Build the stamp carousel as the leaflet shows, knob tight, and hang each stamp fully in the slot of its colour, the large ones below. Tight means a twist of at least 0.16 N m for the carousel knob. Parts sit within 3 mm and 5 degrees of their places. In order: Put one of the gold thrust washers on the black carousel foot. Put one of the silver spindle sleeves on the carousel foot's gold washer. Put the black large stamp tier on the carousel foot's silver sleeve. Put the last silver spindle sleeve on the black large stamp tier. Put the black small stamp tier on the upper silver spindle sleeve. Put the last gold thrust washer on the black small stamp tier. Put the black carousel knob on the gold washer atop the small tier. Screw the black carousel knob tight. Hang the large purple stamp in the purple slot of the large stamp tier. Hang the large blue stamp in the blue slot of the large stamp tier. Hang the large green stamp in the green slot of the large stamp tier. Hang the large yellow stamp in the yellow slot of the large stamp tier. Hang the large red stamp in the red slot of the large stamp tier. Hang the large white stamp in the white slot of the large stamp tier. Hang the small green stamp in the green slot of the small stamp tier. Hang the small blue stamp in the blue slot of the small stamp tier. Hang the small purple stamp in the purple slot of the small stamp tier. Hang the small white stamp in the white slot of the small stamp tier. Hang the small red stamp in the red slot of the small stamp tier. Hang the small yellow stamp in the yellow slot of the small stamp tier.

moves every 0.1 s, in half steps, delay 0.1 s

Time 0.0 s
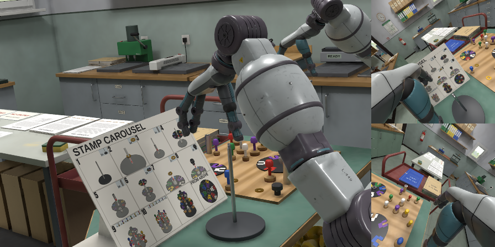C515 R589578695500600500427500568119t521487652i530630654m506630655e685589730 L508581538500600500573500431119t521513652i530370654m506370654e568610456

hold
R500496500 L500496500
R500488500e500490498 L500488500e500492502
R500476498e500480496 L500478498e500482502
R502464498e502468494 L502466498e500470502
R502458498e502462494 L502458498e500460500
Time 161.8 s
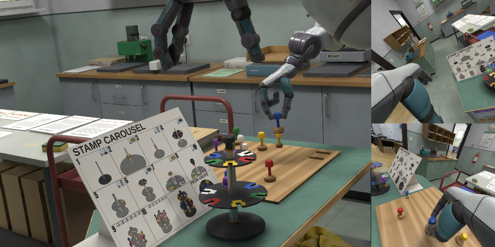C515 R564605656498594466400501508008t522538653i524579655m509555580e693525720 L507527454500600499593499462119t521514652i530370654m506370654e595553399

R443504396500536502500e390520494
R448506382500538502500e371526485
R457510369502540502500e353540474
R470514360502542502500e340546461
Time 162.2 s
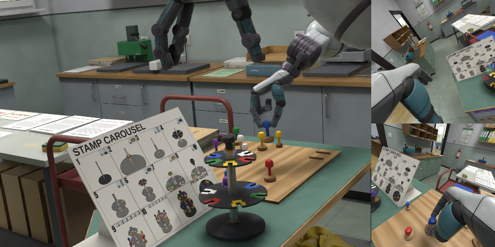C515 R552606634490594467406501533009t522538653i524579655m509555580e672530719 L507527454500600499593499462119t521514652i530370654m506370654e595553399

R486518355502542502500e332550444
R500518356500542502500e329552428
R510520360500538500500e332556412
R513522367502536498500e337562396
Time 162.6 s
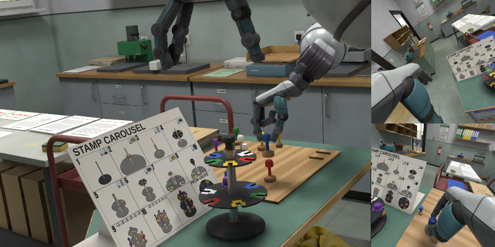C515 R550609606479594471419500559009t522538653i524579655m509555580e639539709 L507527454500600499593499462119t521514652i530370654m506370654e595553399

R507524370502536498500e344564379
R495526373502536500500e355566363
R482530382502532498500e373548363
R469532398502518498500e400526383
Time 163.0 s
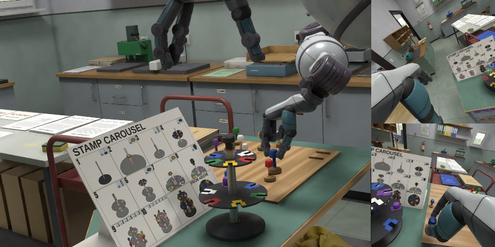C515 R549613581473594477436500577009t522538653i524579655m509555580e609551686 L507527454500600499593499462119t521514652i530370654m506370654e595553399

R458530417e430516409
R452528438e455518433
R457520459e473512454
R475512480
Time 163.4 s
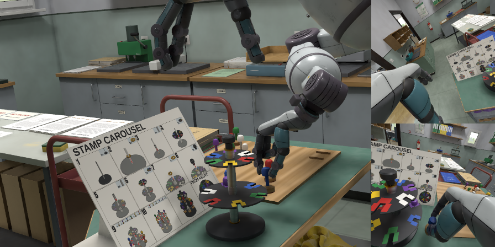C515 R541619566473594480440500580009t522538653i524579655m509555580e593556666 L507527454500600500593499462119t521514652i530370654m506370654e595553399

hold
hold
hold
R489498487500502500500
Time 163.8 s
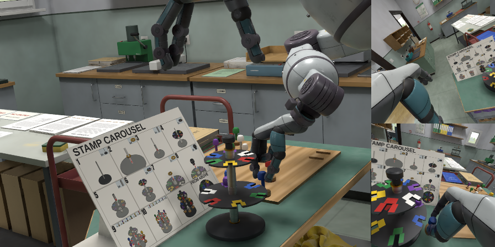C515 R539620564473594480440500580009t522538653i524579655m509555580e592557664 L507527454500600500593500462119t521514652i530370654m506370654e595553399

R478496474
R470496468500502500500
R470498474500500500500e482494475
R473500486500490500500
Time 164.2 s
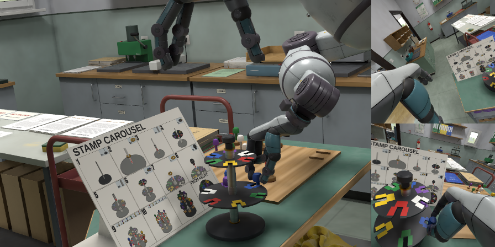C515 R534619559473594480441500581009t522538653i524579655m509555580e589558659 L507527454500600500593500462119t521514652i530370654m506370654e595553399

R476498500500480502500
R477498512500468502500
R479500519498458500500e528466558
R476500522498452500500e534462565
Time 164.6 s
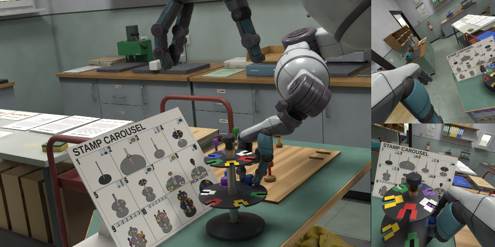C515 R529619559476594476429499570009t522538653i524579655m509555580e589554661 L507527454500600500593500462119t521514652i530370654m506370654e595553399

R477498520498452500500e536466563
R475500518498452500500e534470557
R473498516498452502500e533470548
R471498514498452502500
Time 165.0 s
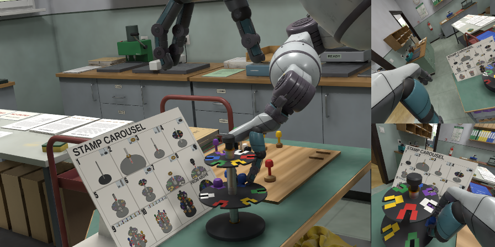C515 R525620562486594470410500543009t522538653i524579655m509555580e595547672 L507527454500600500593500462119t521514652i530370654m506370654e595554399

R471498510498452500500
R471502508498452500500e514468523
R470502506498452500500
R472502502498452500500
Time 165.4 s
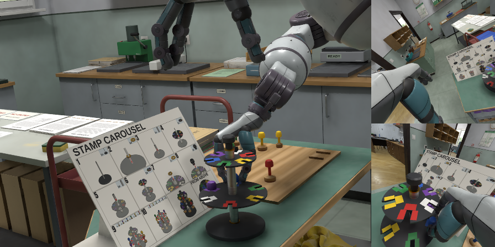C515 R519620564496594467401500511009t522538653i524579655m509555580e599541678 L507527454500600500593500462119t521514652i530370654m506370654e595554399

R472502500498456500500
R482500501498472502500
Re498484498
hold
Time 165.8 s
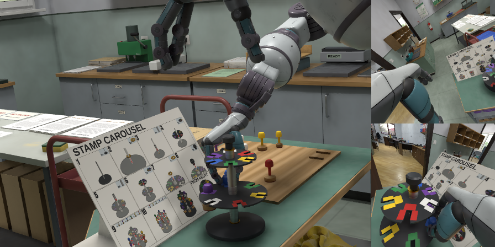C515 R515620564504594467401500486009t522538653i524579655m509555580e598534678 L507527454500600500593500462119t521514652i530370654m506370654e595553399

hold
R502502500
hold
Rt500504500i500495499
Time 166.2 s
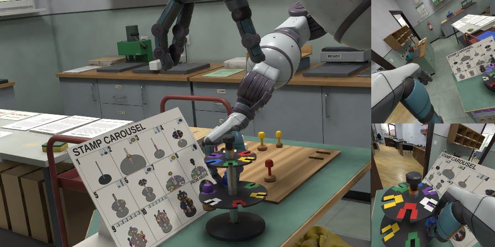C515 R515620564504594466401499486008t522538653i524579655m509555580e598533678 L507527454500600500593500462119t521514652i530370654m506370654e595553399

R500500498t500501500i500499500
R500502496t500499500i500501500
hold
Rt500499500i500501500
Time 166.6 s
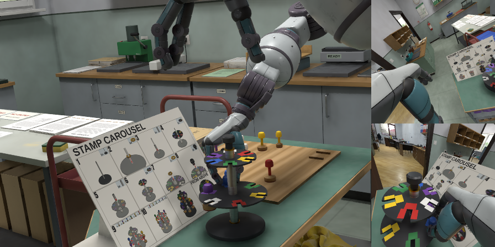C515 R515620564504594466401499486010t521537653i523580655m509555580e598533678 L507527454500600500593500462119t521514652i530370654m506370654e595553399

Rt500499500i500501500
Rt500496500i499504500
Rt500493500i499505500m500499505
R500496506t500492500m500499508
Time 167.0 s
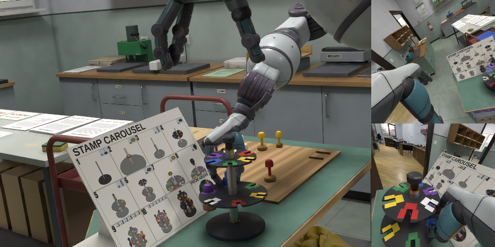C515 R515620564504594466401499486013t521535653i523583655m509555580e598533678 L507527454500600500593500462119t521514652i530370654m506370654e595553399

R496480524t500493500m500498509
R495464548t500495501i500501500m500500507
R499458576500502500500t500500501m499501505
R507466603500504498500t500502500m500500503e556458558
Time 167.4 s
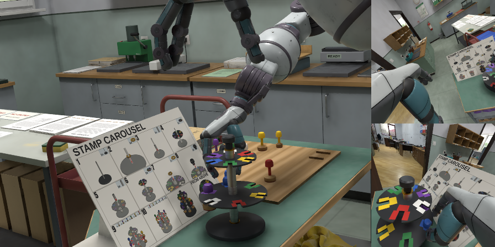C515 R514616570504594466401499486022t521527653i522586655m509553590e600530681 L507527454500600500593500462119t521514652i530370654m506370654e595553399

R515474623500508498500m500501502e571462567
R521482634500510498500m500500502e581468570
R522488638500510500500e588474566
R520488638500508500500e588476560
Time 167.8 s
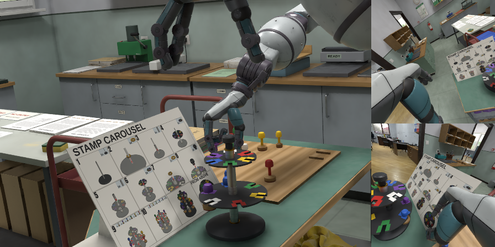C515 R518611595502594466400500492020t522529653i523586655m509554592e614523694 L507527454500600500593500462119t521514652i530370654m506370654e595554399

R520488638500508500500e588476554
R522490638500510498500e585480548
R522490638500510498500e585482544
R520490638500510498500e582486538
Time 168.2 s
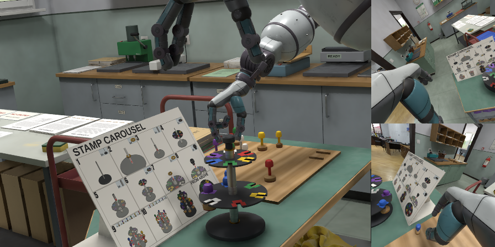C515 R522608623500594466400499499020t522529653i523586655m509554593e633519706 L507527454500600500593500462119t521514652i530370654m506370654e595554399

R520494638500510500500e582492534
R520496638500510500500e578498530
R522502638500510498500e572504525
R520504638500510498500e567508521
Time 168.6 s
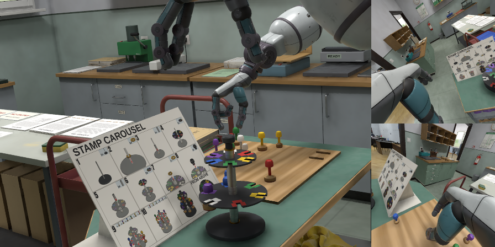C515 R526607651497594465400499506020t522529653i523586655m509554593e650517713 L507527454500600500593500462119t521514652i530370654m506370654e595554399

R520506638500510500500e563514518
R522510638502510500500e561518516
R522514638502510498500e555526514
R520510638500510500500e545520509
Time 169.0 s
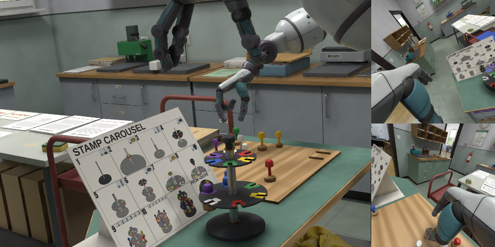C515 R531609680495594466401500513020t522529653i523586655m509554593e663520717 L507527454500600500593500462119t521514652i530370654m506370654e595554399

R520516638500510500500e538522507
R520514636500510500500e530524506
R520516636502510500500e526522504
R519514630502510500500e518522503
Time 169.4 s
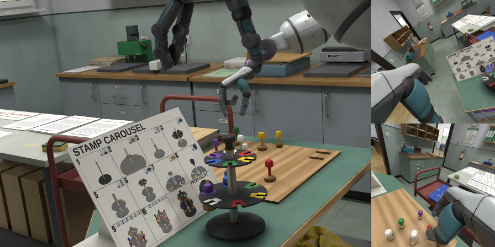C515 R535612708493594466402500519020t522529653i523586655m509554593e671525719 L507527454500600500593500462119t521514652i530370654m506370654e595554399

R516508613500508500500e510516501
R516514583500506500500
R505502544
hold
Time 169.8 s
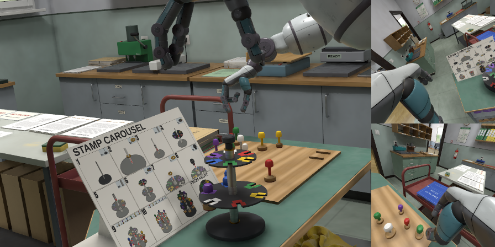C515 R538613729491594466403500525020t522529653i523586655m509554593e674529719 L507527454500600500593500462119t521514652i530370654m506370654e595554399

hold
hold
R500500500
hold
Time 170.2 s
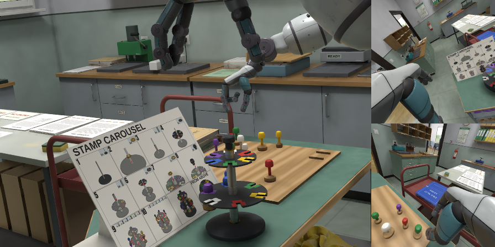C515 R538614729491594467403499525020t522529653i523586655m509554593e674529719 L507527454500600500593500462119t521514652i530370654m506370654e595553399

R499516490
R496540474
R493560461
R491566457
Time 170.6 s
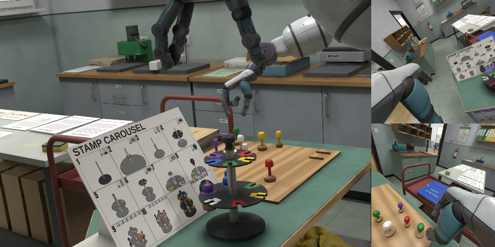C515 R538619726491594467403500525020t522529653i523586655m509554593e673531719 L507527454500600500593500462119t521514652i530370654m506370654e595553399

R493562463e480512497
R496550476
R497528488
hold
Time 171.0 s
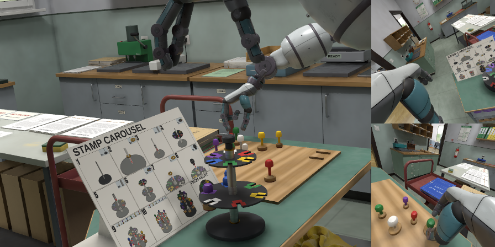C515 R536630719491594467403500525020t522529653i523586655m509554593e669534719 L507527454500600500593500462119t521514652i530370654m506370654e595553399

hold
hold
R500502500i500498500
R500504500t500503500i501495500
R500504500t500507500i501492500
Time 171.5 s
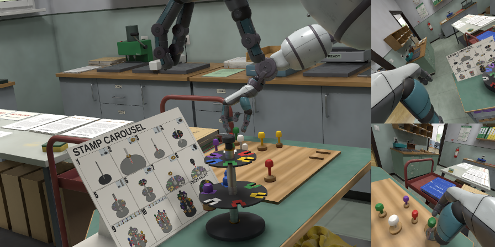C515 R536631719491594467403499525020t522529653i523586655m509554593e669534719 L507527454500600500593500462119t521514652i530370654m506370654e595553399

Rt500510500i501494500
Rt500509500i500494500
R500496500t500503500i500496500
R500470500t500499500i500496499m500500499
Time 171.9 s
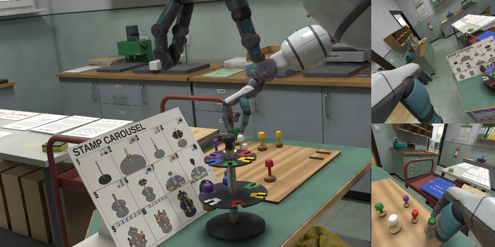C515 R536631719491594467403499525009t522537653i524580655m509554593e669535719 L507527454500600500593500462119t521514652i530370654m506370654e595553399

R500438500t500503498i501492497m500500497
R501406492t501506498i502492497m500499496e524454504
R504396474500502498500t501508498i501494498m500500496
R508406440500508498500t501509498i501493499m500500496
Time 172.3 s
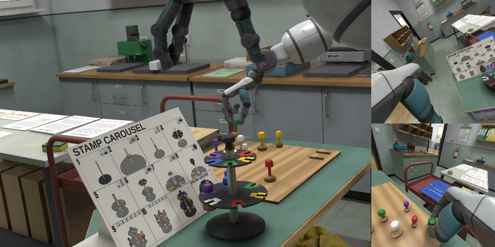C515 R536621719491594467403499525009t521535653i524576654m509554591e672530719 L507527454500600500593500462119t521514652i530370654m506370654e595553399

R513434403500514498500m500500496
R515462379500516500500m500500496
R515480373500516500500e514488501
R515494367498518498500m500500496e506508502
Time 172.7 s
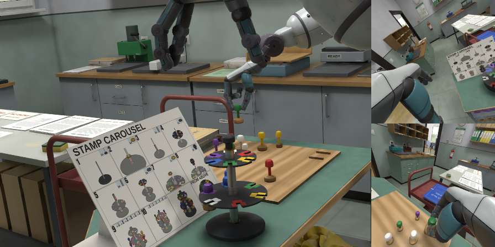C515 R538606702488594468406499533008t521536653i524577655m509554586e678520720 L507527454500600500593500462119t521514652i530370654m506370654e595553399

R516494363498518500500e490512499
R516494359500518500500m500500496e478508498
R514492357500518500500e458506495
R516504355500520498500e440510494
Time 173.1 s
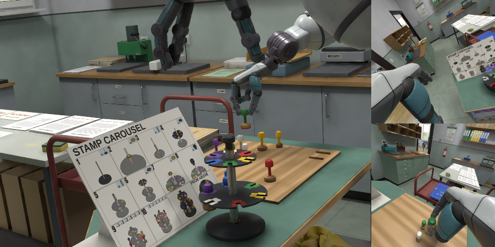C515 R541604674484594470410499544008t521536653i524577655m509554582e677521720 L507526454500600500593500462119t521514652i530370654m506370654e595553399

R514502357500520500500m500502498e427512489
R516506359498518500500e411512482
R516510359498518500500e396514475
R518516359500518498500e380522465
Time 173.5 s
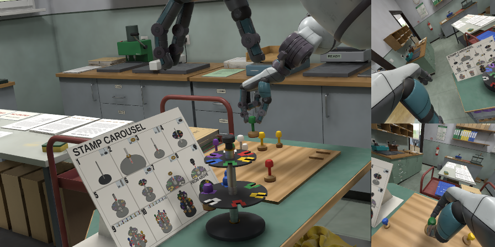C515 R544604645480594472417499556009t521536653i524577655m509556579e663524717 L507527454500600500593500462119t521514652i530370654m506370654e595553399

R516514357500518500500e365522450
R516522357500518498500e356528438
R514522357500518498500e349534423
R514522357500518498500e348542407
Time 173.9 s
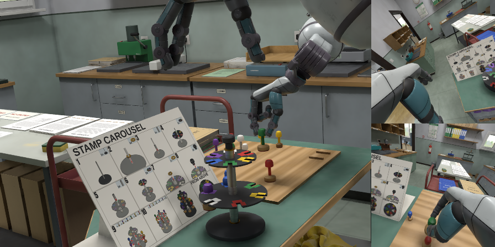C515 R548607616477594474426500567009t521536653i524577655m509556579e637528708 L507527454500600499593499462119t521514652i530370654m506370654e595553399

R516526357500518498500e351548391
R504526360502518500500e358552376
R490530363502518500500e369556364
R472532382500512498500e398548379
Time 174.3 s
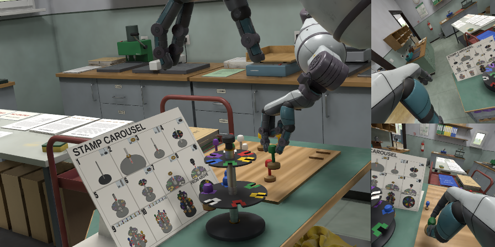C515 R550612588473594477435500576009t521537653i524577655m509556579e607538688 L507527454500600499593499462119t521514652i530370654m506370654e595553399

R461532405500506498500e429536403
R452528434e453522429
R453524453e468516446
R466516474
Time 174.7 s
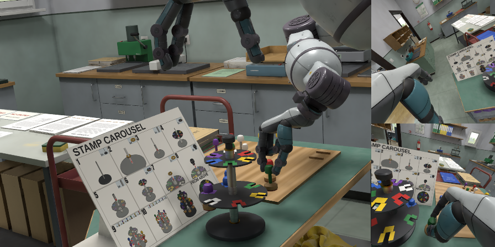C515 R543618567473594480440500580009t521537653i524577655m509556579e591546666 L507527454500600500593499462119t521514652i530370654m506370654e595553399

hold
R498500500
hold
hold
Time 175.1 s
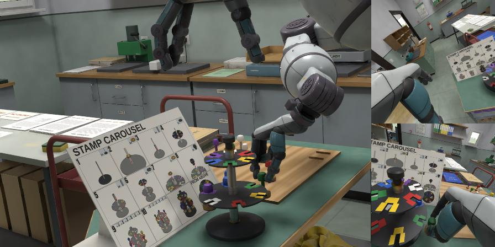C515 R539620564473594480440500580009t521537653i524577655m509556579e588547662 L507527454500600500593500462119t521514652i530370654m506370654e595553399

hold
R487498489500502500500
R473496478500504500500
R468496474
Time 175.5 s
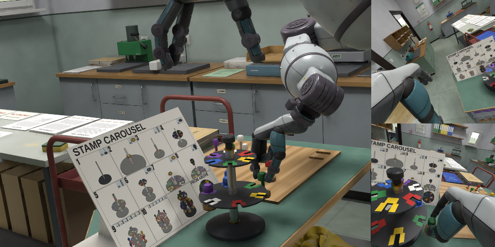C515 R538620563473594479440500580009t521537653i524577655m509556579e588547662 L507527454500600500593500462119t521514652i530370654m506370654e595553399

R469500478500498500500e486496477
R473500488500490500500e494486496
R476498500500478500500e505480516
R477498512500466502500e519474541
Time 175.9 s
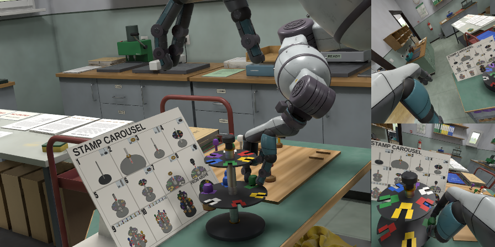C515 R532620559473594479439500579009t521536653i524577655m509556579e585547657 L507527454500600500593500462119t521514652i530370654m506370654e595553399

R479500519498458502500e530470556
R477498520498454500500e536468561
R475498520498452500500e536470559
R473500518498452500500e534474555
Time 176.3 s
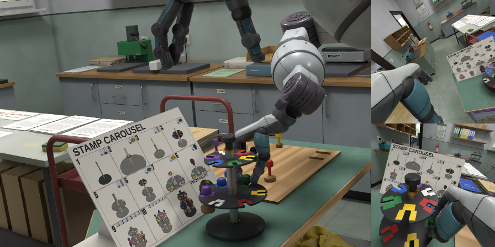C515 R527619561480594473420500560009t521537653i524577655m509556579e590541666 L507527454500600500593500462119t521514652i530370654m506370654e595553399

R473500514498452502500e531474546
R471496512498452502500e527472538
R471498510498452500500e522470530
R469502508498452500500e515470521
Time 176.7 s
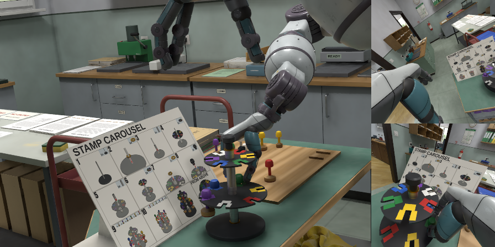C515 R522620564489594468405499530009t521537653i524577655m509556579e595535675 L507527454500600500593500462119t521514652i530370654m506370654e595554399

R470502504498452500500e507466511
R472504502498454500500e498460498
R472500500498458500500t502507499
R482502499498474500500
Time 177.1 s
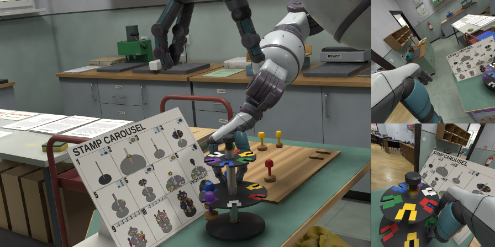C515 R516620565501594467400500498009t521537653i524577655m509556579e596527677 L507527454500600500593500462119t521514652i530370654m506370654e595553399

hold
hold
hold
hold
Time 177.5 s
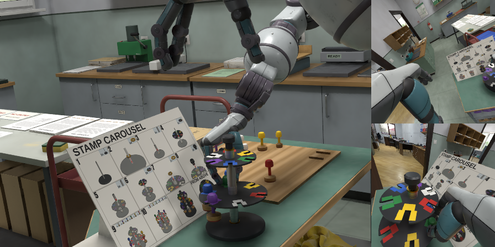C515 R514620564505594466401500486010t522536653i524577655m509556579e595524675 L507527454500600500593500462119t521514652i530370654m506370654e595554399

R500502498t501506499i501494499
R500502496t500502500i500498500
Rt500499500i500501500
R500500498
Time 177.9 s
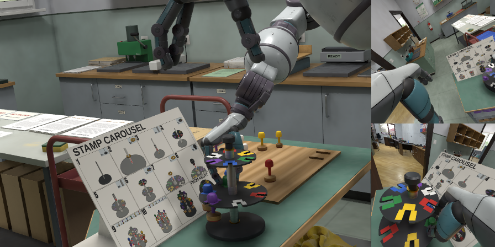C515 R514620564505594466401500487010t522536653i524577656m509556579e595524675 L507527454500600500593500462119t521514652i530370654m506370654e595553399

Rt500499500
Rt500499500i500501500
Rt500497500i499503500
R500498504t500492500i499509499m500499503
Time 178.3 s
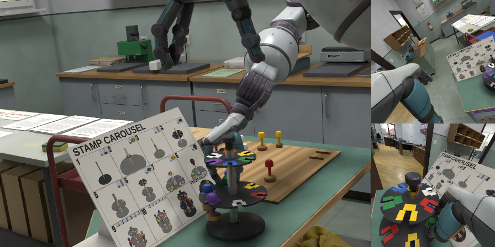C515 R514620564505594466401500486012t522535653i524579655m509556579e595524675 L507527454500600500593500462119t521514652i530370654m506370654e595553399

R496482522t500491499i499507499m500500505
R497466546t500492500m500499510
R506460579500504500500t500499500m500498509e545456547
R523470604500508500500t500503500m500499508e564466565
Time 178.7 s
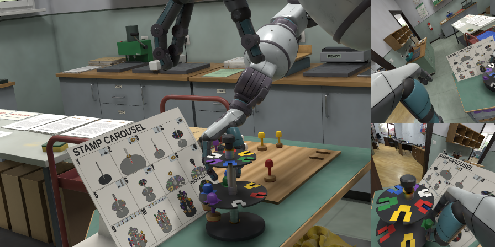C515 R514617568504594466401500487024t522527653i523586654m509555584e598521678 L507527454500600500593500462119t521514652i530370654m506370654e595553399

R537484625500514500500m500499504e585480580
R547496636500518500500m500501503e596496585
R550500640500520500500e606500584
R552504638500520498500e611502578
